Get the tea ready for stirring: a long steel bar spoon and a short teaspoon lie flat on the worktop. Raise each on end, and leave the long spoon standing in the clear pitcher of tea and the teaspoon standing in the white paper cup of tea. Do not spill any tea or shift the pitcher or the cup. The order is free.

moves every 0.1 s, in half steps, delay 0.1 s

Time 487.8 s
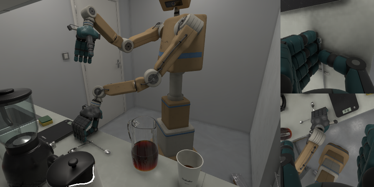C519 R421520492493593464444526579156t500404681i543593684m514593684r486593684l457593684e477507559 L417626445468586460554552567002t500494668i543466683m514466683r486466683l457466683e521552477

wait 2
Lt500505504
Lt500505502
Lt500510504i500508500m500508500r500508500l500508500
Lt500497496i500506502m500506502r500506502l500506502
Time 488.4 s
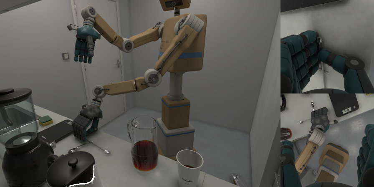C519 R421520492493593464444526579156t500404681i543593684m514593684r486593684l457593684e477506559 L417626446467586460554552566002t500493671i543466683m514466683r486466683l457466683e521552477

Lt500488489i500506502m500506502r500506502l500506502
Lt500487489i500506502m500506502r500506502l500506502
Lt500490490i500506501m500506501r500506501l500506501
Lt500491491i500508501m500508501r500508501l500508501
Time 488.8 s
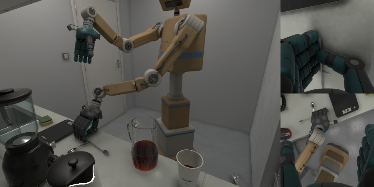C519 R421520492493593464444526579156t500404681i543593684m514593684r486593684l457593684e477507559 L417626445467586460554552566000t500490666i543471686m514471686r486471686l457471686e521552477

Li500509499m500509499r500509499l500509499
Lt500493494
Li500505499m500505499r500505499l500505499
Li500505500m500506500r500507500l500505500
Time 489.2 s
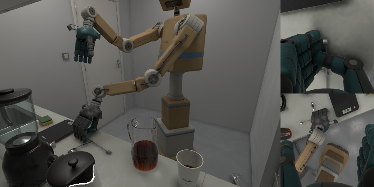C519 R421520492493593464444526579156t500404681i543593684m514593684r486593684l457593684e477507559 L417626445467585460554552566000t500485661i543475687m514475687r486475687l457475687e521552477

Lr500508499l500506500
Li500506500
Lm499507499r500508498
Li500505499m499506499r500508498
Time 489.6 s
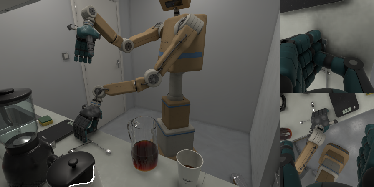C519 R421520492493593464444526579156t500404681i543593684m514593684r486593684l457593684e477507559 L417625445466585459553553566000t500485661i543475688m514475688r486475688l457475688e521552477

Lm499507499
Li500505500m499507499r500508499
L509502507m499507499l500506500
L509492507m499507499r500509499
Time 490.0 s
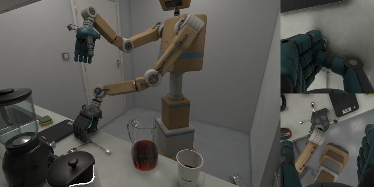C519 R421520492493593464444526579156t500404681i543593684m514593684r486593684l457593684e477507559 L417625445466585459553553566000t500485661i543476688m514476688r486476688l457476688e521552477

L505480511m500509499
L501466514504500496500i500508499l500508499
L496456518509500495500
L494462518511498491500
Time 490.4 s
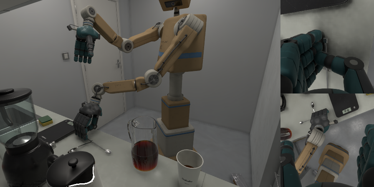C519 R421520492493593464444526579156t500404681i543593684m514593684r486593684l457593684e477507559 L417621447468587462554550568000t500486662i543478689m514478689r486478689l457478689e522552477

L492472515511498491500
L497482512509498493500
L501488508507500495500
hold
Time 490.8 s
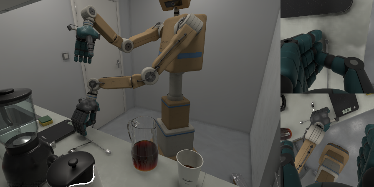C519 R421520492493593464444526579156t500404681i543593684m514593684r486593684l457593684e477507559 L415617450474591468556541571000t500487662i543478689m514478689r486478689l457478689e517548476

hold
hold
hold
Lt500509507i500494499m500494499r500494499l500494499
Lt500512510
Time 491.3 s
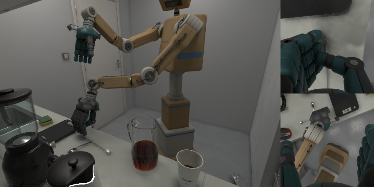C519 R421520492493593464444526579156t500404681i543593684m514593684r486593684l457593684e477507559 L415617450474591469557540572000t500487662i543478689m514478689r486478689l457478689e516547475

Lt500513511i500494499m500494499r500494499l500494499
Li500494499m500494499r500494499l500494499
Li500494499m500494499r500494499l500494499
Li500494498m500494498r500494498l500494498
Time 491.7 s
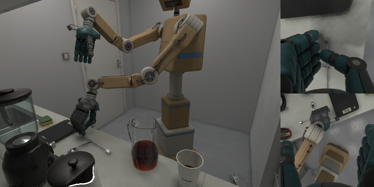C519 R421520492493593464444526579156t500404681i543593684m514593684r486593684l457593684e477507559 L415617450474591469557541572002t500498672i543471688m514471688r486471688l457471688e516547475

Li500494498m500494498r500494498l500494498
Li500494498m500494498r500494498l500494498
Li500494498m500494498r500494498l500494498
Li500496498m500496498r500496498l500496498
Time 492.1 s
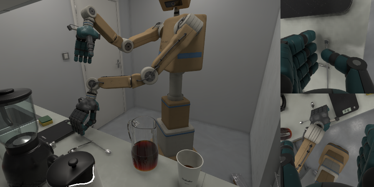C519 R421520492493593464444526579156t500404681i543593684m514593684r486593684l457593684e477507559 L415617450474591469557541572010t500500673i543463685m514463685r486463685l457463685e516547475

hold
hold
L508504499502500502500
L510512497503500506500
L513518495505500507500
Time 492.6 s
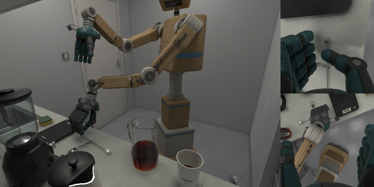C519 R421520492493593464444526579156t500404681i543593684m514593684r486593684l457593684e477507559 L415617450474591469557540572014t500500673i543460684m514460684r486460684l457460684e517548475

L513520495
L510518497502500502500
L508512501
L504506502
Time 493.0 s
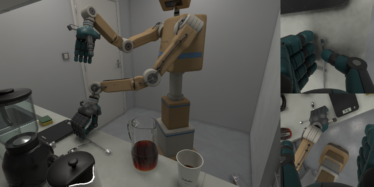C519 R421520492493593464444526579156t500404681i543593684m514593684r486593684l457593684e477507559 L417623448471591472555540573014t500500673i543460684m514460684r486460684l457460684e520550473

L504504502
L500500500
L496496496500496502500
L493496489500494502500t500502500
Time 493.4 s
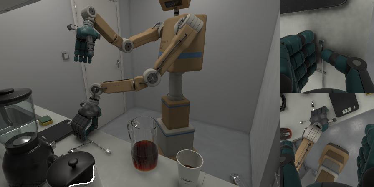C519 R421520492493593464444526579156t500404681i543593684m514593684r486593684l457593684e477507559 L417624448471591472555540573013t500499673i543460684m514460684r486460684l457460684e519550473

L491496487500494500500
L493496487500492500500t500503501
L495494487500492502500
L495494487500492502500t500504502
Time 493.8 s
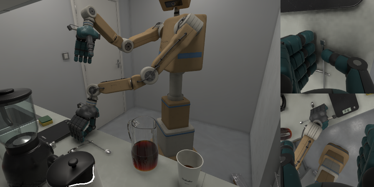C519 R421520492493593464444526579156t500404681i543593684m514593684r486593684l457593684e477507559 L414624445472591470551540576014t500500673i543460684m514460684r486460684l457460684e515546472

L495496489502492500500t500503503
L497496494502492500500
L501496494500494502500t500502503
L501498492500496502500t500501503
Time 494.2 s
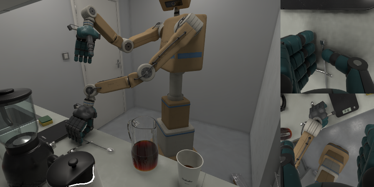C519 R421520492493593464444526579156t500404681i543593684m514593684r486593684l457593684e477507559 L413624442474592470546540579015t500501674i543460684m514460684r486460684l457460684e511541471

L503498494500498500500t500500502
Lt500500501
Lt500501500
Lt500503499
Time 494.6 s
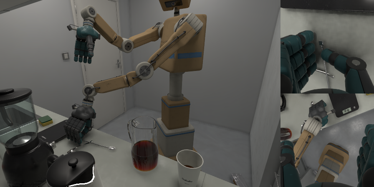C519 R421520492493593464444526579156t500404681i543593684m514593684r486593684l457593684e477507559 L411624441474591469544540580013t500499674i543460684m514460684r486460684l457460684e509539471

Lt500504499
Lt500505499
Lt500505500
Lt500505501
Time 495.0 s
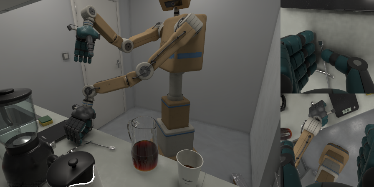C519 R421520492493593464444526579156t500404681i543593684m514593684r486593684l457593684e477507559 L411624441474591469544540580014t500500672i543460684m514460684r486460684l457460684e509539471

Lt500504503i500508501m500508501r500508501l500508501
Lt500502504i500507501m500507501r500507501l500507501
Lt500499504i500507501m500507501r500507501l500507501
Lt500496503i500508500m500508500r500508500l500508500
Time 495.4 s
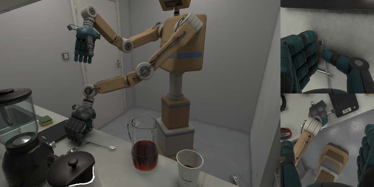C519 R421520492493593464444526579156t500404681i543593684m514593684r486593684l457593684e477507559 L412624441474591469544540580011t500502672i543466684m514466684r486466684l457466684e509540471

Lt500496503i500509500m500509500r500509500l500509500
Li500509499m500509499r500509499l500509499
Lt500500501i500509499m500509499r500509499l500509499
Lt500503500i500510499m500510499r500510499l500510499
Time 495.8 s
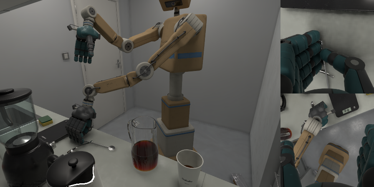C519 R421520492493593464444526579156t500404681i543593684m514593684r486593684l457593684e477507559 L412624441474591469544540580000t500497675i543475684m514475684r486475684l457475684e509539471

Li500509499m500509499r500509499l500509499
Li500509499m500509499r500509499l500509499
Lt500501500i500509498m500509498r500509498l500509498
Li500508498m500508498r500508498l500508498
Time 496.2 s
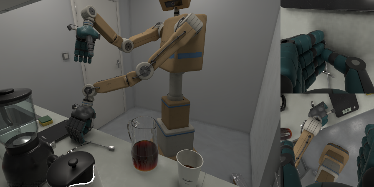C519 R421520492493593464444526579156t500404681i543593684m514593684r486593684l457593684e477507559 L411624440474591468544541580000t500500675i543483684m514483684r486483684l457483684e509539471

Li500505498m500505498r500505498l500505498
Li500502498m500502498r500502498l500502498
Li500498498m500498498r500498498l500498498
L513492507i500495499m500495499r500495499l500495499
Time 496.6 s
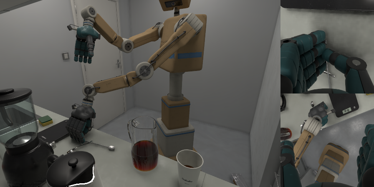C519 R421520492493593464444526579156t500404681i543593684m514593684r486593684l457593684e477507559 L411623440474591468544541580000t500501675i543486683m514486683r486486683l457486683e509539471

L518476506i500493499m500494499r500494499l500494499
L528464503500502500500i500498501m500498501r500498501l500498501
L546460502498506500500i500501501m500501501r500501501l500501501
L564470502498508500500
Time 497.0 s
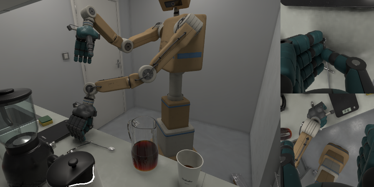C519 R421520492493593464444526579156t500404681i543593684m514593684r486593684l457593684e477507559 L414620441474591469545540580000t500500675i543480682m514480682r486480682l457480682e515545470

L570478503496510498500
L572488503496512496500i500501500m500501500r500501500l500501500
L570496505496512496500i500501500m500501500r500501500l500501500
R502498504 L572504503496512496500
